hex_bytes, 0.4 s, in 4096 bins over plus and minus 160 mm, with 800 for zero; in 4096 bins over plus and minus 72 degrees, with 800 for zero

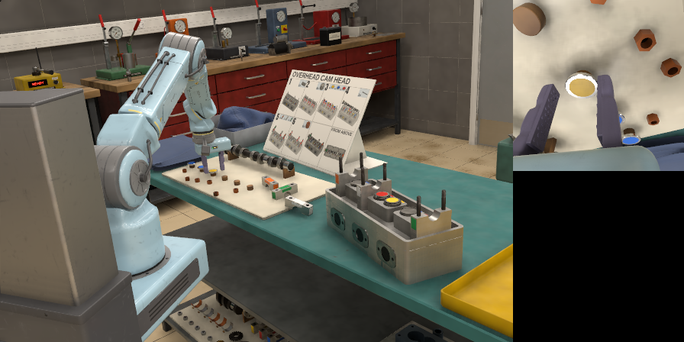R -196 500 1557, 0 100 0, -94 0 -35, 41. Base. Camera 535, -3 32 95, 100 9 0

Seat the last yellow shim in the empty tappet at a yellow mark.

800800800800800800FE1800800800
